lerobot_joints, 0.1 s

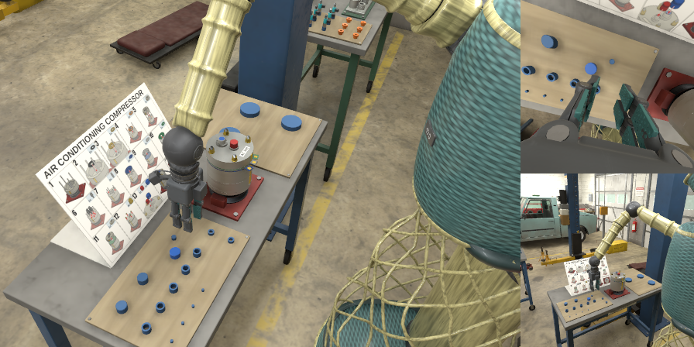R joints 115 4 32 98 122 36 85, 716 19 111, 0 1 -100, -36 -93 0, 36. Torso joints 830. Camera 567 762 991, -2 -72 -69, -100 -4 7
{"j1.pos": 114.5, "j2.pos": 3.9, "j3.pos": 31.9, "j4.pos": 97.7, "j5.pos": 121.9, "j6.pos": 36.1, "j7.pos": 84.7, "grip.pos": 32, "t1.pos": 830.3}

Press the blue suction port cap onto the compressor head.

{"j1.pos": 110.6, "j2.pos": 1.0, "j3.pos": 32.3, "j4.pos": 92.8, "j5.pos": 121.4, "j6.pos": 35.7, "j7.pos": 85.4, "grip.pos": 32, "t1.pos": 830.4}
